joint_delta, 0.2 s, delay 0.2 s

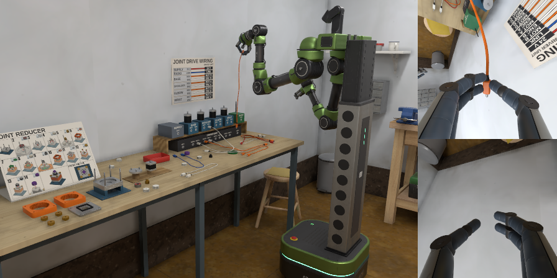R joints 23 3 138 -46 -80 -98, 492 -495 1092, 69 -41 -59, 34 91 -23, 23, tips 0 -20 145, 12 20 146, -12 20 146. L joints -14 64 114 -9 -106 -138, 653 42 1425, 54 -48 -69, 83 43 36, 6, tips 0 11 144, 12 -11 146, -12 -13 146. Torso joints 599. Base. Camera -833 2149 1443, 63 -74 -24, -76 -65 0

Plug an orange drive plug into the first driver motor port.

R500500501500500500501t500500500i500500500m500500500 L508423492431501513494t500489495i500510496m500511496 B500500500
